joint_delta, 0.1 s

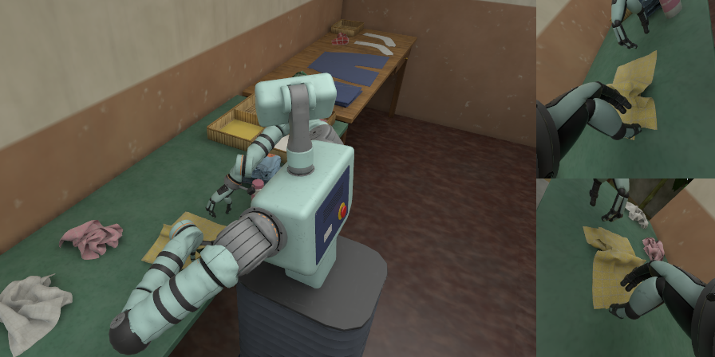R joints 65 64 -83 131 51 -53 62, 376 -105 76, 0 0 -100, 64 77 0, 35, tips 13 15 104, 18 63 105, 3 63 105. L joints 38 56 -57 138 54 -79 65, 344 102 76, 0 0 -100, -74 67 0, 30, tips 13 -18 104, 18 -61 106, 4 -61 105. Torso joints 250. Base. Camera -266 730 1016, 38 -70 -60, -87 -49 2

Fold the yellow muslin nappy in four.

R486502503510485483524501t500500500i500500500m500500500 L494497499501491493511501t500500500i500500499m500500500 B500500500
